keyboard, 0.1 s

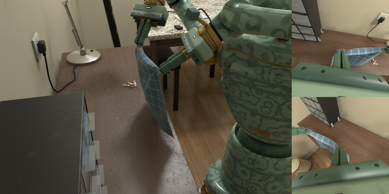R -33 336 852, -37 65 -66, -87 0 49, 2. L 38 339 663, -81 58 -5, -6 0 100, 2. Camera 1388, -2 54 84, 100 4 0

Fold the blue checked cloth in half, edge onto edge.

L> x1
